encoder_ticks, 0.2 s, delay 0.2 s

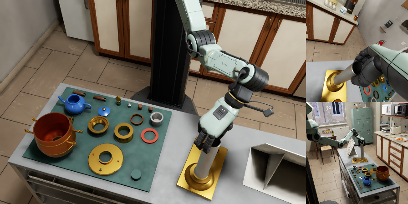R joints -38 55 63 -36 -102 61, 725 356 276, 0 0 -100, 81 -58 0, 43, tips 15 23 148, 32 86 150, 8 85 149, -13 52 68. Torso joints 691. Base. Camera 1274 300 1093, -61 -18 -77, -33 94 4
1619,2670,2760,1638,885,2738,43,15,23,148,32,86,150,8,85,149,-13,52,68,691,0,0,2048

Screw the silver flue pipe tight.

1608,2750,2593,1610,842,2941,29,27,37,146,30,79,149,8,79,148,-13,52,68,691,0,0,2049
